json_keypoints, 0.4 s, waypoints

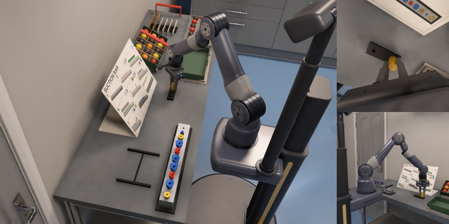R 435 -314 41, 1 0 -100, 72 -70 1, 24. Base. Camera 204 1053 1213, 13 -70 -71, -97 -22 5
{"arm": {"points": [433.8, -314.0, 160.7, 419.0, -299.0, 40.5, 450.3, -329.3, 40.8]}, "base": [0.0, 0.0, 0.000]}

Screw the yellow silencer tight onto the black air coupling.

{"arm": {"points": [429.6, -303.6, 183.0, 416.9, -292.8, 63.0, 443.9, -314.5, 63.1]}, "base": [0.0, 0.2, 0.000]}
